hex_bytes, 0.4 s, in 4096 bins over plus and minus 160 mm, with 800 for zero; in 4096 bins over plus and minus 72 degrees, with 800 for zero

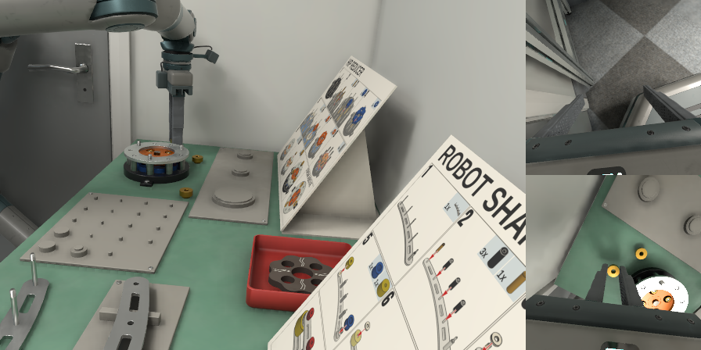R -182 325 1084, 0 100 0, 35 0 -94, 25. L -389 920 1063, 44 89 -12, -25 -1 -97, 128. Camera 1218, 3 35 94, 100 -8 0

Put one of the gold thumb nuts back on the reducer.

63091966C807805617FFF800800800800800800000
